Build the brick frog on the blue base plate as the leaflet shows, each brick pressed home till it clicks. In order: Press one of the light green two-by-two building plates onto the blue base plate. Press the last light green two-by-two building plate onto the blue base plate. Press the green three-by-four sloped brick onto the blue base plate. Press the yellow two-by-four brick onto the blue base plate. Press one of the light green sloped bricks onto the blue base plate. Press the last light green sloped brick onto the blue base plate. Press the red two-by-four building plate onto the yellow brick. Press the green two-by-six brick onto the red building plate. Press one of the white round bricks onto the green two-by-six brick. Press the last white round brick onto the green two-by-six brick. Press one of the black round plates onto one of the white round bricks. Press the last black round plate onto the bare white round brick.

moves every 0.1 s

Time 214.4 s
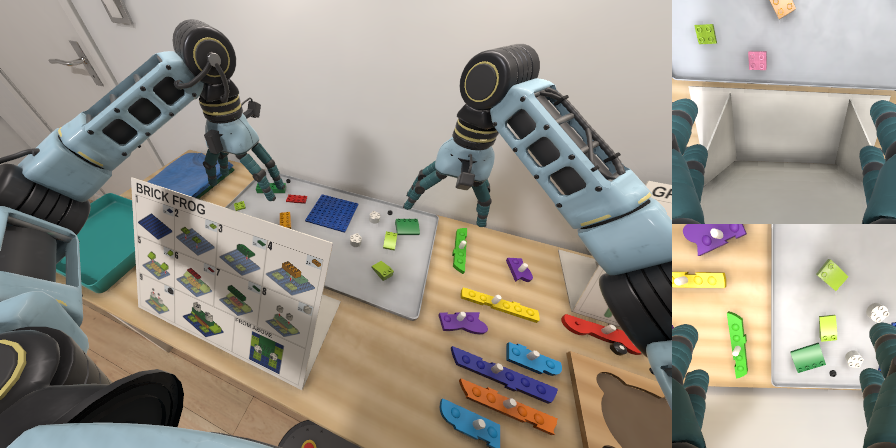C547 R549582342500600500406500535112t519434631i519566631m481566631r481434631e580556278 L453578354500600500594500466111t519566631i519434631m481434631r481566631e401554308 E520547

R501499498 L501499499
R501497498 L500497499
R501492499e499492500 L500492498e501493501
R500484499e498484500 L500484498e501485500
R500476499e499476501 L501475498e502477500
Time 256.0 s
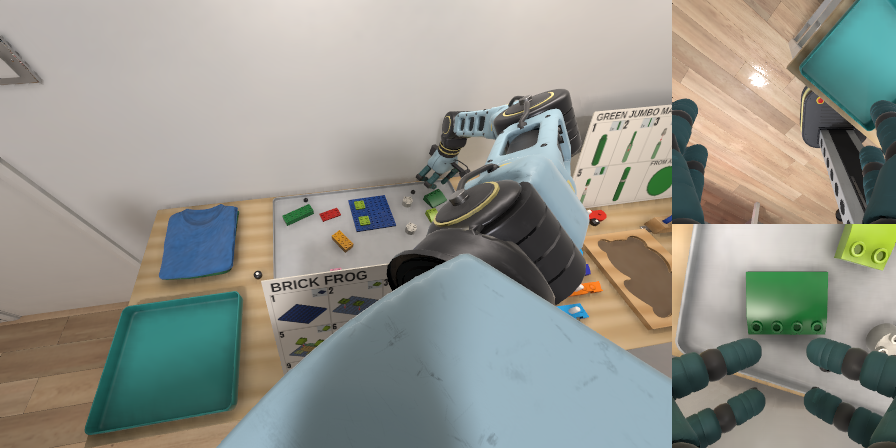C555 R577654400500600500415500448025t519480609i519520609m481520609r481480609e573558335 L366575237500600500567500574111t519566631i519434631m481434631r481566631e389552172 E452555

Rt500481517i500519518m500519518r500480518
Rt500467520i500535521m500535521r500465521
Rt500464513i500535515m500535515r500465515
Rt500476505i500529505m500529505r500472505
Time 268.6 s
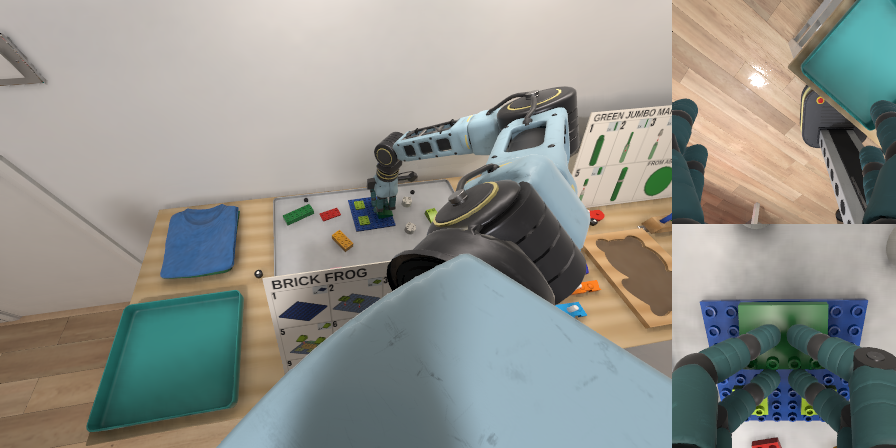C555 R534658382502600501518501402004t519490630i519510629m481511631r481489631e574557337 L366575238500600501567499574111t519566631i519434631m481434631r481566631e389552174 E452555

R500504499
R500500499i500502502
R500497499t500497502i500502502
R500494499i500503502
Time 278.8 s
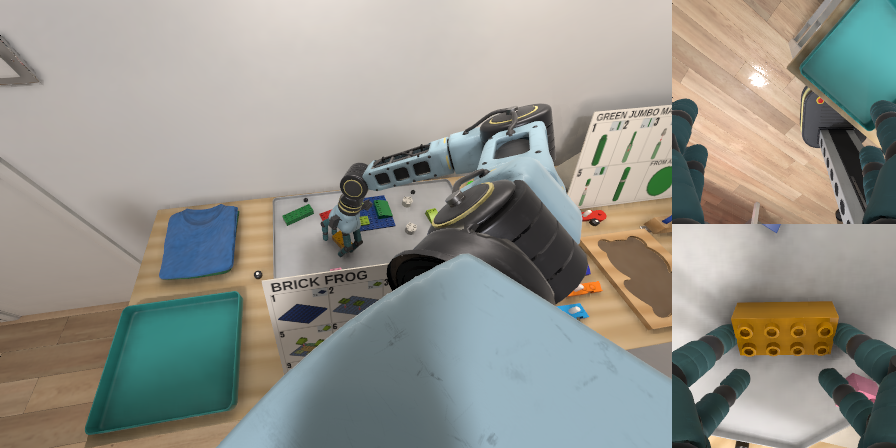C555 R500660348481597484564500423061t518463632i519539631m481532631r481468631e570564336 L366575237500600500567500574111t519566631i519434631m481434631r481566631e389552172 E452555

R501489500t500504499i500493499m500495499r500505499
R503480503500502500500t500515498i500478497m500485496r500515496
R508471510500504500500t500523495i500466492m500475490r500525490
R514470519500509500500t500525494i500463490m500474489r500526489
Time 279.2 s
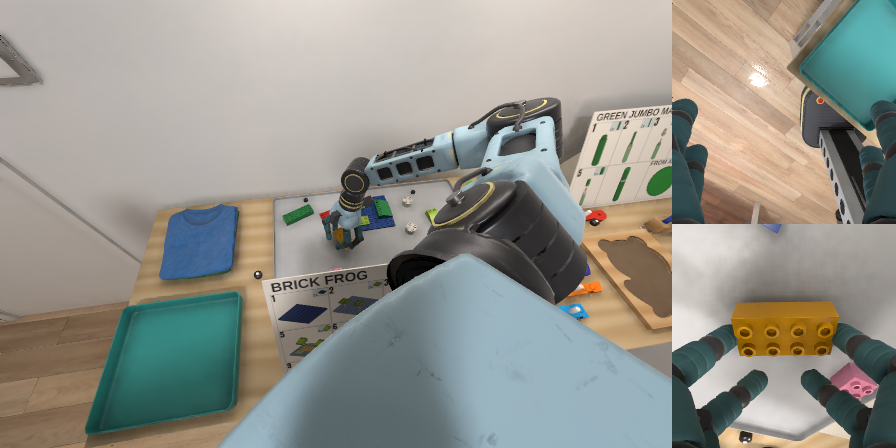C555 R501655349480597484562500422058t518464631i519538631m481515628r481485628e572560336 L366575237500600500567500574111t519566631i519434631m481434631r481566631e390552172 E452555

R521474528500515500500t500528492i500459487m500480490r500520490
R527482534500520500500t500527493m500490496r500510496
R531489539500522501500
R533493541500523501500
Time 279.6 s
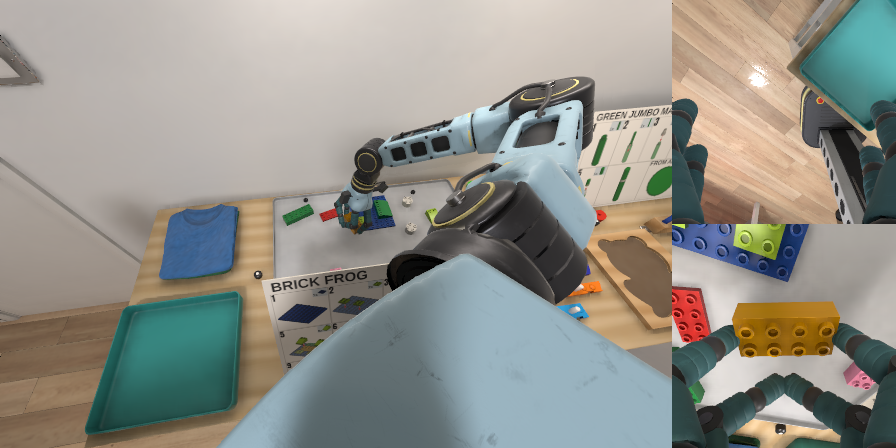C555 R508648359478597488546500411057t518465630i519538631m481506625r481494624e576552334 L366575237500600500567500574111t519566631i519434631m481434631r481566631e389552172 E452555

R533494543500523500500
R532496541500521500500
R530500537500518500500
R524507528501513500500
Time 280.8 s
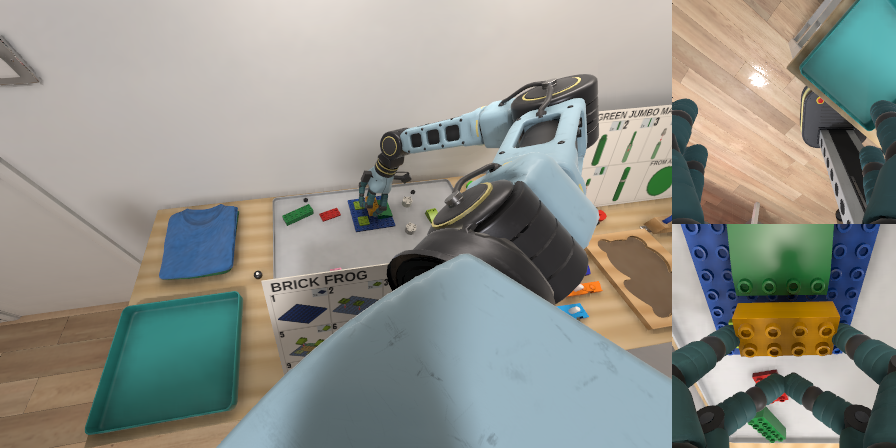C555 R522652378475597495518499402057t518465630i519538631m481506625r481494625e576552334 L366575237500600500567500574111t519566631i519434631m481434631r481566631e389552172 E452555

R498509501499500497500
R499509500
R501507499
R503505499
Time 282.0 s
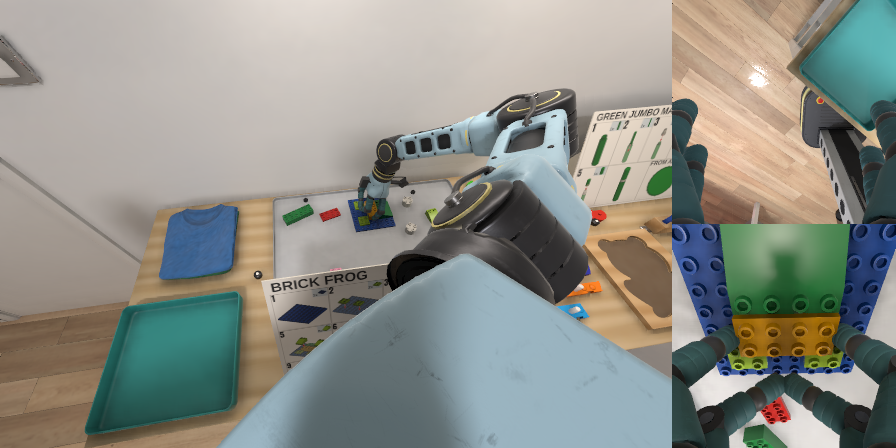C555 R522658378478597495518499402057t518465630i519538631m481506625r481494625e573558335 L366575237500600500567500574111t519566631i519434631m481434631r481566631e389552172 E452555

hold
R500504499
R500507499
R500511499
R500513499
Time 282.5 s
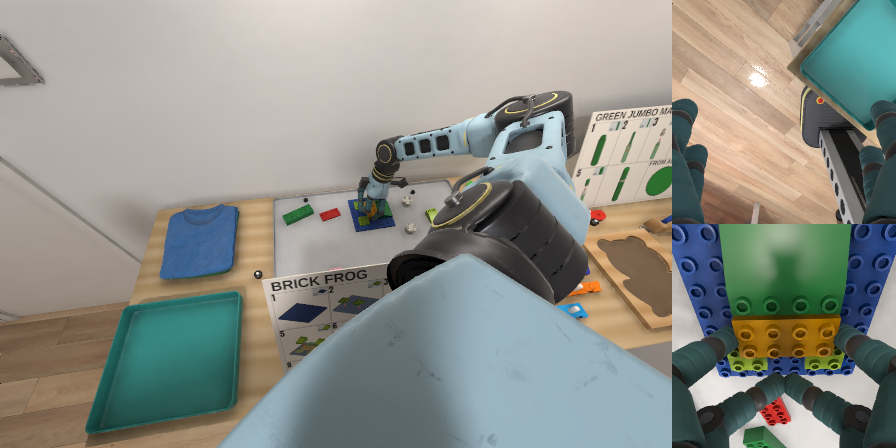C555 R522659379478597495518499402057t518465630i519538631m481506625r481494625e573558336 L366575237500600500567499574111t519566631i519434631m481434631r481566631e389552172 E452555

R501513499
hold
R501510499
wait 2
R500506499
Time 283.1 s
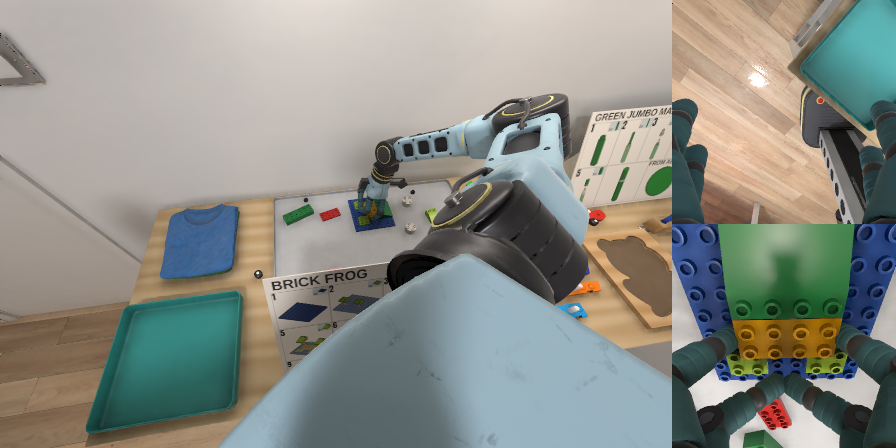C555 R522660380478598495517499402057t518466630i519539631m481506625r481494625e573559337 L366575237500600501567499574111t519566631i519434631m481434631r481566631e389552173 E452555

R500503499
R501500499
R501499499t500520496i500468493m500493496r500507496
R501499499t500507499i500489499m500498499r500502499
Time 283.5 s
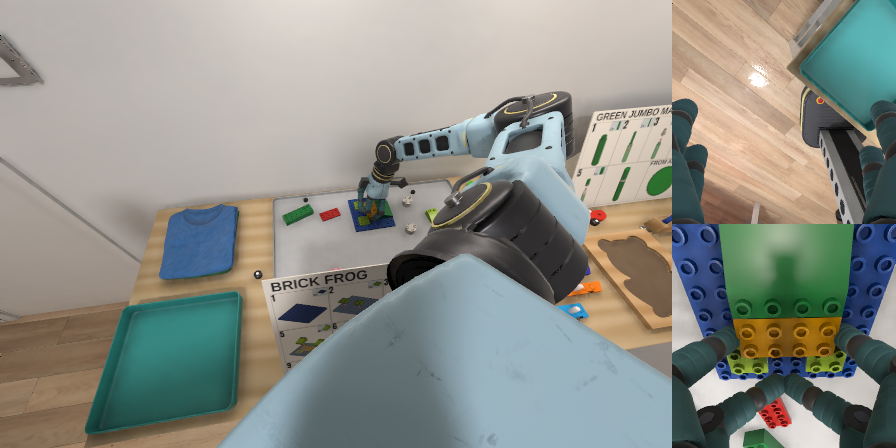C555 R522659379478597495518498402057t518466630i519539631m481506625r481494625e573559335 L366575237500600500567500574111t519566631i519434631m481434631r481566631e389552172 E452555

Rt500499500i500501500m500501500r500499500
Rt500497500i500503500m500503500r500497500
Rt500495500i500504500m500505501r500495501
Rt500484500i500515500m500531505r500469505
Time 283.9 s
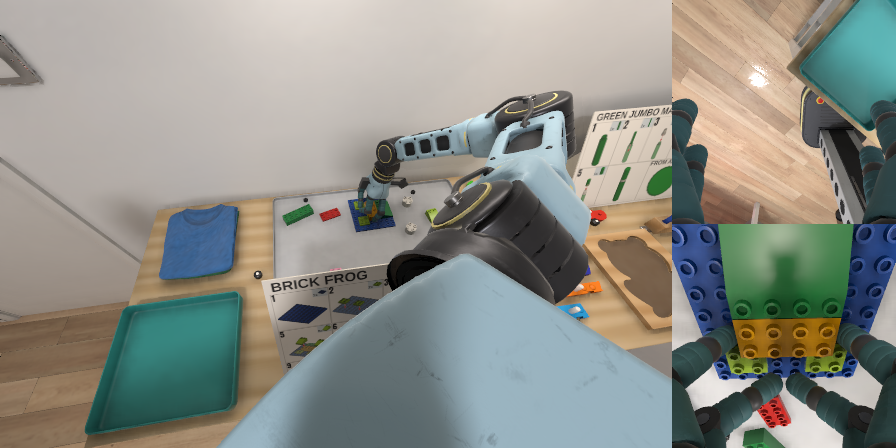C555 R522659378478597494518498402066t518461630i519543631m481511626r481490626e573558335 L366575237500600500567500574111t519566631i519434631m481434631r481566631e389552172 E452555

R500499499i500512500m500533506r500467506
Rt501494501i500505500m500528504r500471504
Rt501503501i500496500m500516501r500484501
Ri500494500r500492500
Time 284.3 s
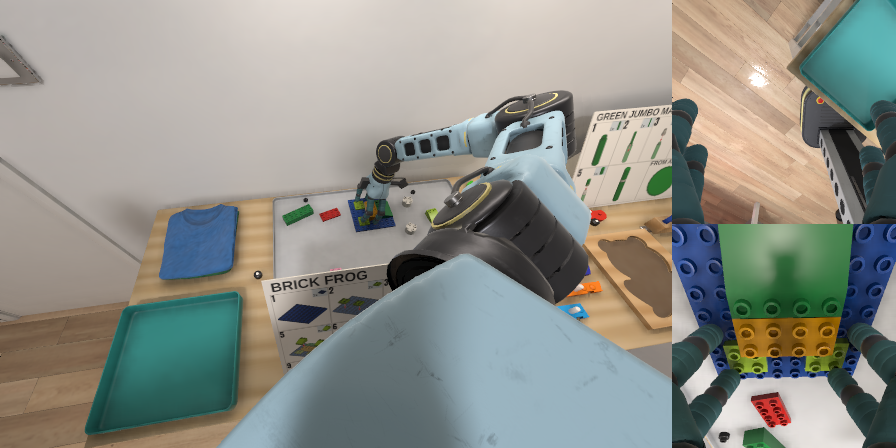C555 R522659378478597494518498402082t519452631i519550631m481542631r481458631e573558335 L366575237500600500567500574111t519566631i519434631m481434631r481566631e389552172 E452555

Rt500503500i500495500m500504500r500496500
R500495499
R500491498m500502500
R500485498r500499500
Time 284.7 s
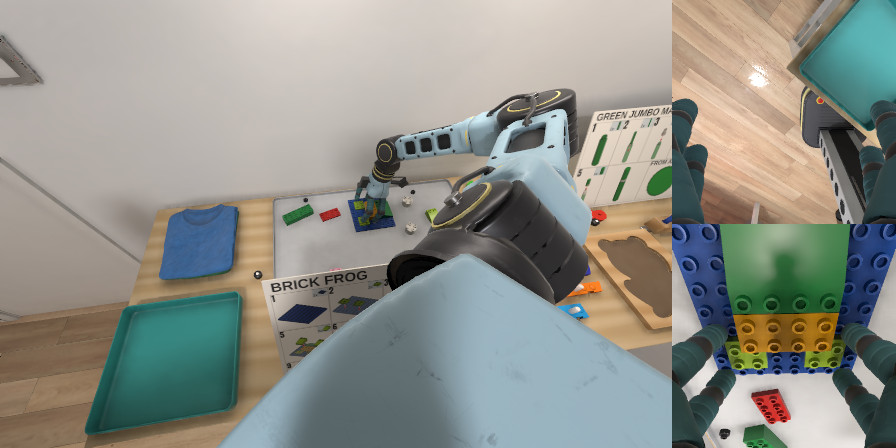C555 R522658378478597495518499402076t519454631i519546631m481545631r481455631e574557335 L366575237500600500567500574111t519566631i519434631m481434631r481566631e389552172 E452555

R501481499
R504479500
R509479500499502500500
R521484500500511499500
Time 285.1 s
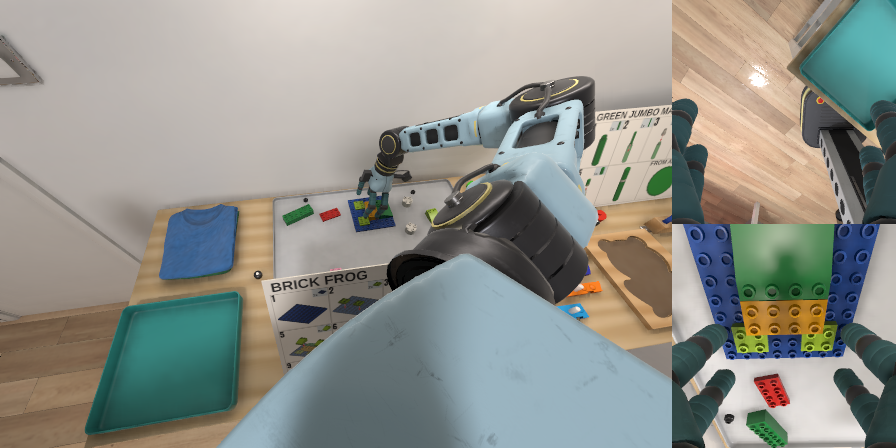C555 R523651378478597495516498401076t519454631i519546631m481546631r481455631e575553334 L366575237500600500567500574111t519566631i519434631m481434631r481566631e389552172 E452555

R533490500500522497500
R544496501500533494500
R549499501500541493500e510479491
R551501501499545493500e509483491
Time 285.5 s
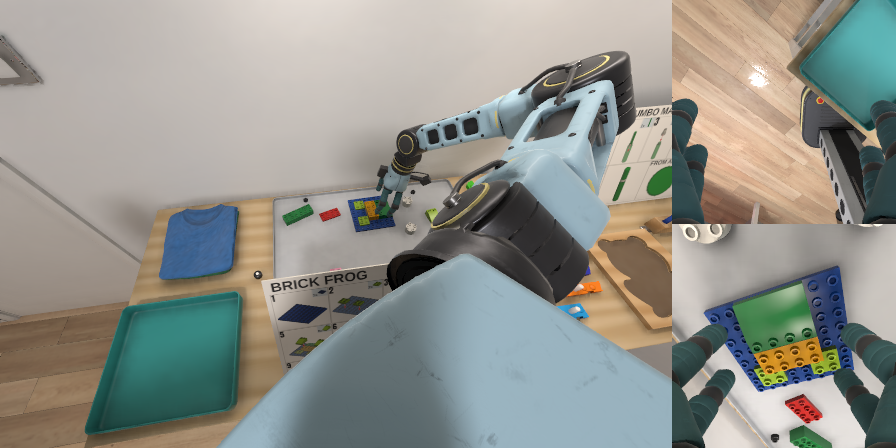C555 R537650379483599502480499402076t519454631i519546631m481546631r481455631e579545332 L366575237500600500567500574111t519566631i519434631m481434631r481566631e389552172 E452555

R551501502498547493500
R551502502497547493500
R551503503496548493500
R551504503495547493500
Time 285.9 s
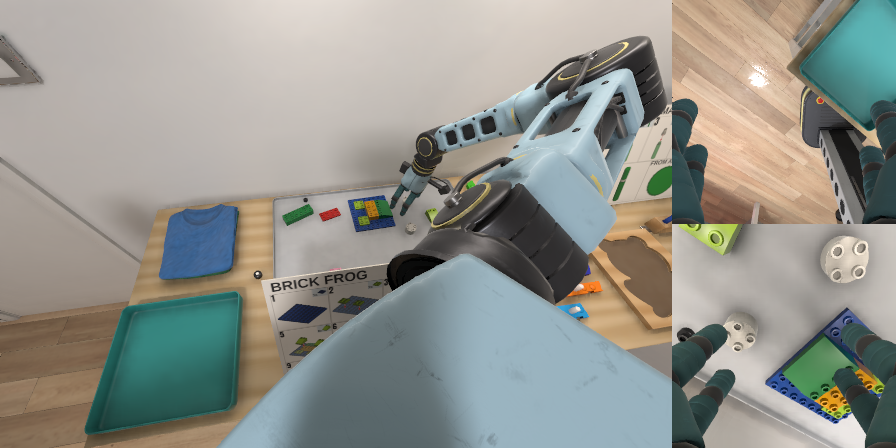C555 R553651380493600505432499426076t519454631i519546631m481546631r481455631e581541330 L366575237500600500567500574111t519566631i519434631m481434631r481566631e389552172 E452555

R550504503494546494500
R547504503495541495500
R543505502495535496500
R534507502497523497500
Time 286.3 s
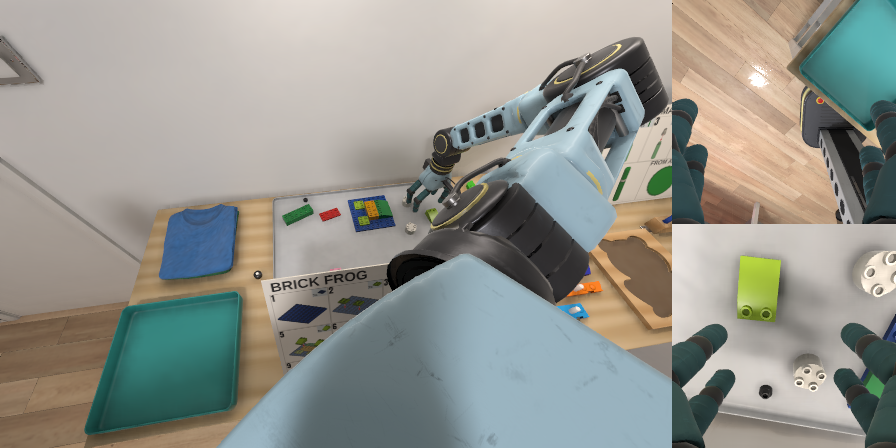C555 R568653382499600501407499464076t519454631i519546631m481546631r481455631e581541330 L366575237500600500567500574111t519566631i519434631m481434631r481566631e389552172 E452555

R526508502498513498500
R515506501
hold
hold
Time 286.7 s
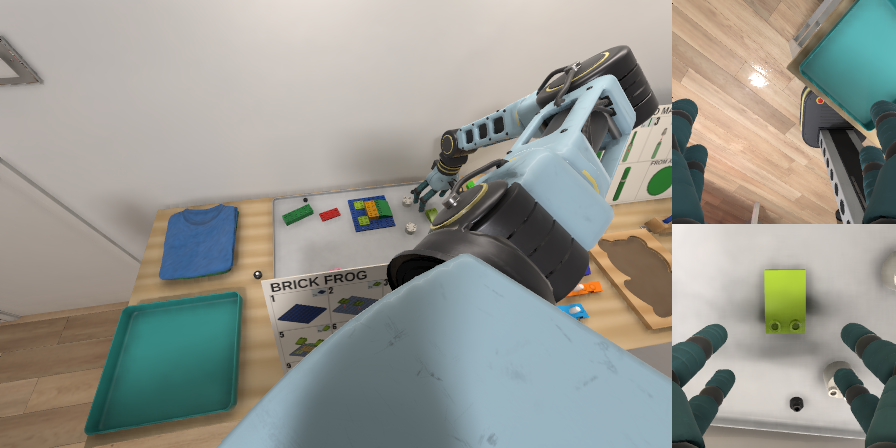C555 R573655382500600499404500471076t519454631i519546631m481546631r481455631e580543330 L366575237500600500567500574111t519566631i519434631m481434631r481566631e389552172 E452555

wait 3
Rt500497500i500503500m500503500r500496500
Rt500490501i500509501m500510501r500490501
Rt500484501i500516501m500516501r500484501
Rt500484500i500517500m500517500r500483500
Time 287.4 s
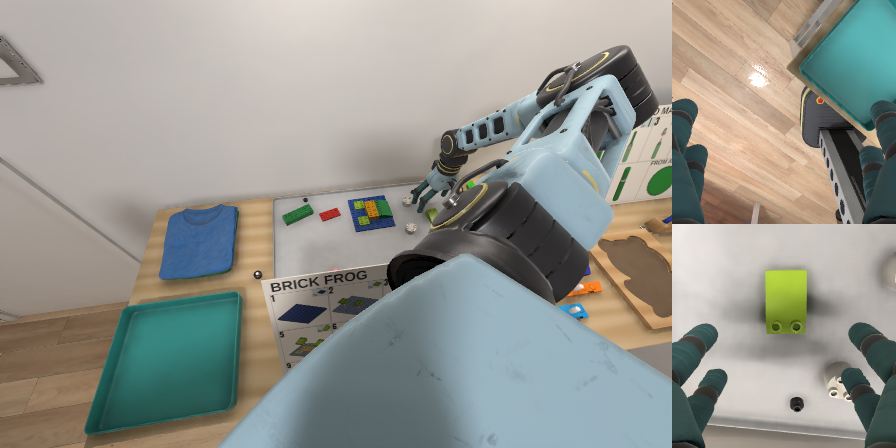C555 R573655382501600499404500471094t519444632i519555632m481555632r481446632e580543330 L366575237500600500567500574111t519566631i519434631m481434631r481566631e389552172 E452555

Rt500490499m500511499r500488499
hold
Ri500502499m500502499r500498499
hold
Rt500505500i500494500m500495500r500506500
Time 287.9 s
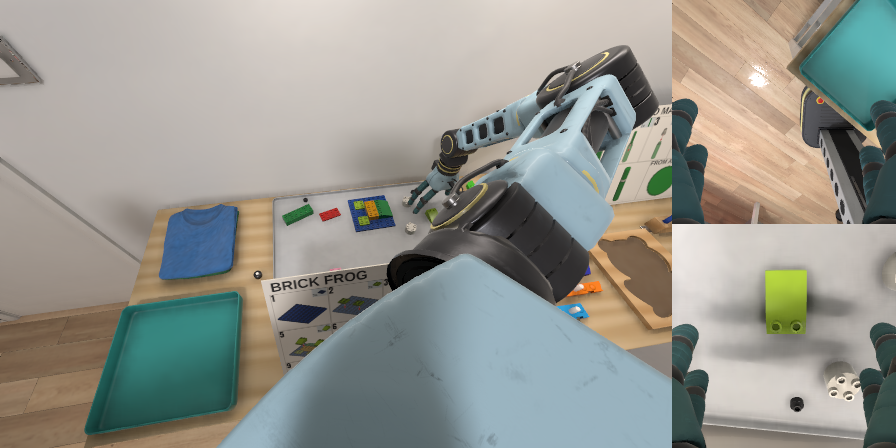C555 R573655382501600499404500471112t519435631i519566631m481565631r481434631e580543330 L366575237500600500567500574111t519566631i519434631m481434631r481566631e389552172 E452555

R500501498t500512500i500488500m500488500r500512500
R500502496i500488500r500512500
R500503496t500510499i500489499m500490499r500511499
R500502496t500511500i500489500m500490500r500511500
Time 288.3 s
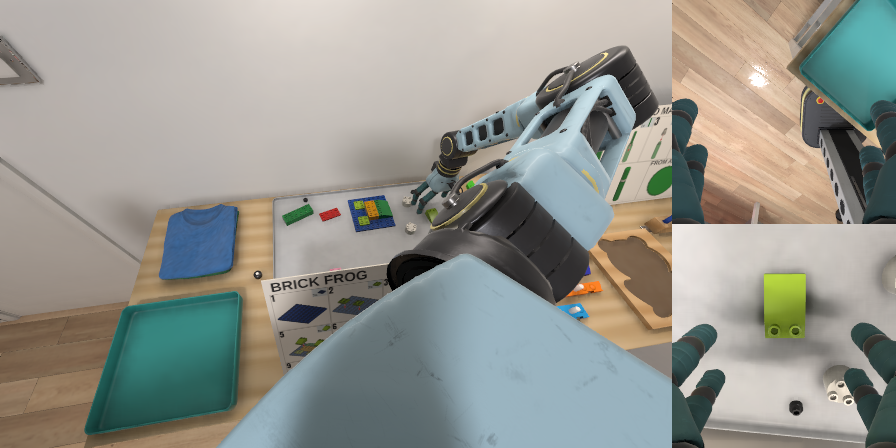C555 R573655382501600499404500471087t519449631i519552631m481552631r481448631e580544330 L366575237500600500567500574111t519566631i519434631m481434631r481566631e389552172 E452555

R500502497t500511496i500489496m500489497r500511496
R500502498t500512488i500488489m500488491r500512489
R500503498t500517482i500485484m500486485r500516484
R500504499t500514485i500485484m500485484r500515484
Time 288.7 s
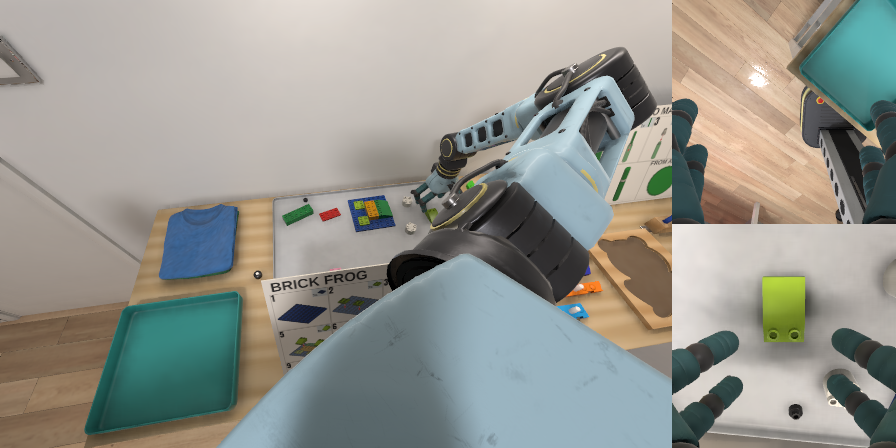C555 R573656381501600500404500471051t518468617i519535620m481536621r481465620e580544330 L366575237500600500567500574111t519566631i519434631m481434631r481566631e389552172 E452555

R500508499t500510490i500488488m500488487r500512488
R499512499500501500500t500503496i500492492m500491491r500508492
R499515499t500502497i500497497m500497496r500502497
R500515499t500502499i500498498m500498498r500502498
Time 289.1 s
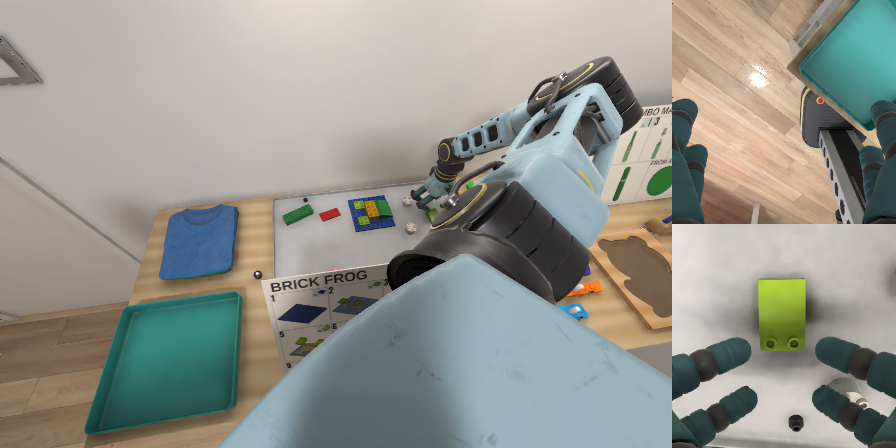C555 R573660381500600499404500471035t519474610i519526610m481526611r481474610e579547331 L366575237500600500567500574111t519566631i519434631m481434631r481566631e389552172 E452555

R500513499i500498499m500498499
R500510498501500500500t500505498i500493497m500492497r500507497
R500507499t500501499i500498499m500497499r500502499
Rt500506497i500493496m500493496r500508496
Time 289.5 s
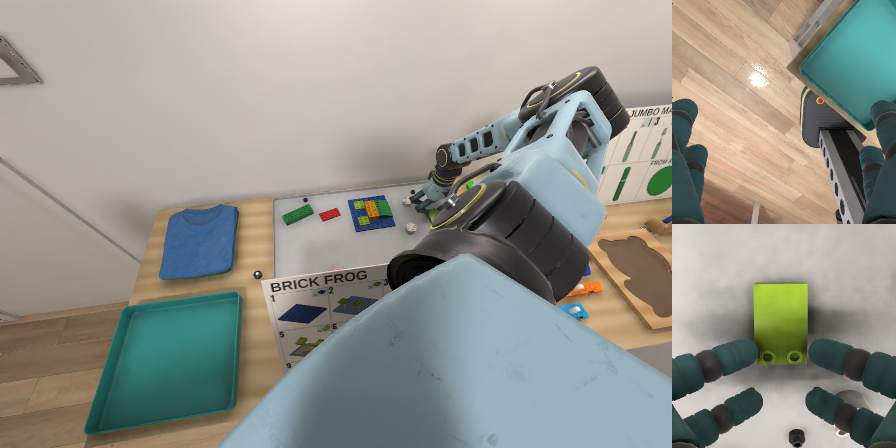C555 R573664381500600500404500472028t519478609i519522609m481522609r481478609e578550332 L366575237500600500567500574111t519566631i519434631m481434631r481566631e389552172 E452555

Rt500505500i500495500m500495500r500505500
R500500499t500504501i500496501r500504501
Rt500503502i500497502m500497502r500503502
Rt500503498i500495497m500496498r500504498
